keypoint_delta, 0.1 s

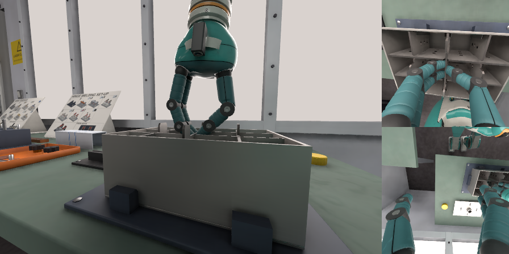R 254 -177 86, 0 100 0, -98 0 19, 126, tips 0 -75 146, 12 74 147, -12 74 147. L 9 23 198, -10 99 3, 94 10 -32, 0, tips 0 8 144, 12 -6 146, -12 -6 146. Base. Head 11 4. Camera 117, 0 8 100, 100 0 0

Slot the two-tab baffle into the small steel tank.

R500500500 L500501500504500499496499502t500502500i500499500m500499500
